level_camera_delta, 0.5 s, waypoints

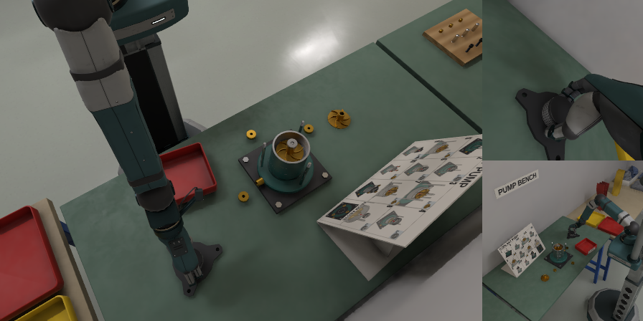R -122 808 126, 0 100 0, 34 0 -94, 58, tips 15 9 125, 24 82 126, 6 82 125. Base. Camera 837, 0 89 45, 100 0 0

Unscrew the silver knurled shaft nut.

R500486501500500500512t500495500i500507500m500507500
